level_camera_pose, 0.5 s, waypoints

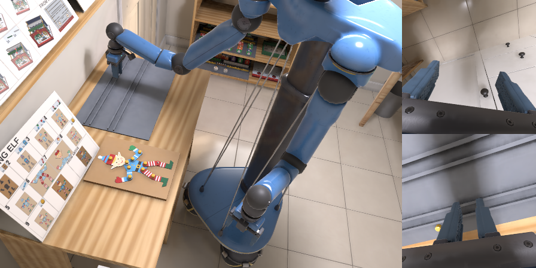R -261 1058 1310, 0 100 -1, -29 0 -96, 25. L 291 1093 549, -2 100 -2, 77 0 -63, 94. Base. Camera 1120, 10 74 67, 99 -13 0
R435765578500600499471500404025 L573773387498600498577500437094 B500500500

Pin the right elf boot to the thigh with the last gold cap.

R425767600500600500471500404025
